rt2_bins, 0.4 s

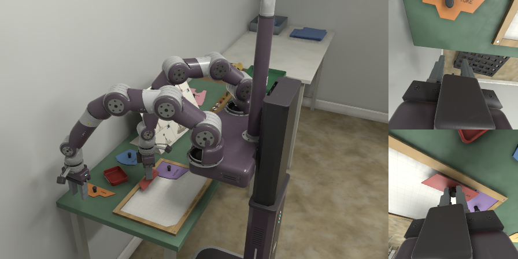R 355 99 52, 0 0 -100, 61 -79 0, 16. L 512 355 90, 0 0 -100, -100 7 0, 42. Base. Camera -364 1255 1122, 34 -78 -53, -91 -41 1

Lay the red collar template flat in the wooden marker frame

0 128 129 124 128 128 128 254 128 128 128 128 128 128 142 128 128 128
